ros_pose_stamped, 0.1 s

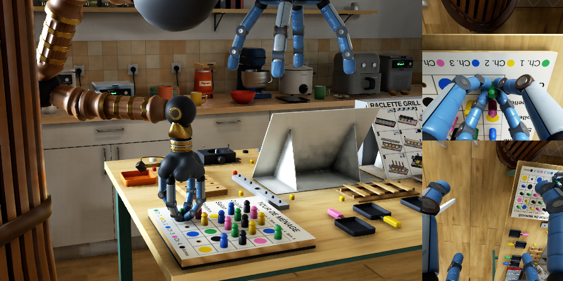R 580 92 477, 0 0 -100, 0 100 0, 195, tips 0 -110 179, 109 0 179, 0 109 179, -109 0 179. L 262 331 46, 0 0 -100, -99 11 0, 13, tips 0 16 178, 16 0 178, 0 -17 178, -16 0 178. Camera 748 -871 551, -31 92 -23, 95 32 0
right_pose: {position: {x: 0.5804, y: 0.0918, z: 0.4770}, orientation: {x: 0.000, y: -1.000, z: 0.001, w: 0.001}}
right_gripper: {position: 0.1954}
right_thumb: {thumb_x: 0.0000, thumb_y: -0.1096, thumb_z: 0.1789}
right_index: {index_x: 0.1094, index_y: -0.0001, index_z: 0.1790}
right_middle: {middle_x: 0.0000, middle_y: 0.1094, middle_z: 0.1790}
right_ring: {ring_x: -0.1094, ring_y: -0.0001, ring_z: 0.1790}
left_pose: {position: {x: 0.2615, y: 0.3315, z: 0.0460}, orientation: {x: 0.667, y: -0.745, z: 0.000, w: 0.000}}
left_gripper: {position: 0.0128}
left_thumb: {thumb_x: 0.0000, thumb_y: 0.0159, thumb_z: 0.1781}
left_index: {index_x: 0.0160, index_y: -0.0002, index_z: 0.1779}
left_middle: {middle_x: -0.0002, middle_y: -0.0165, middle_z: 0.1778}
left_ring: {ring_x: -0.0164, ring_y: 0.0003, ring_z: 0.1775}

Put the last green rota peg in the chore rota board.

right_pose: {position: {x: 0.5805, y: 0.0920, z: 0.4771}, orientation: {x: 0.001, y: -1.000, z: 0.001, w: 0.001}}
left_pose: {position: {x: 0.2612, y: 0.3312, z: 0.0433}, orientation: {x: 0.667, y: -0.745, z: 0.000, w: 0.001}}
left_gripper: {position: 0.0142}
left_thumb: {thumb_x: 0.0000, thumb_y: 0.0169, thumb_z: 0.1777}
left_index: {index_x: 0.0170, index_y: -0.0003, index_z: 0.1774}
left_middle: {middle_x: -0.0002, middle_y: -0.0176, middle_z: 0.1773}
left_ring: {ring_x: -0.0175, ring_y: 0.0004, ring_z: 0.1771}
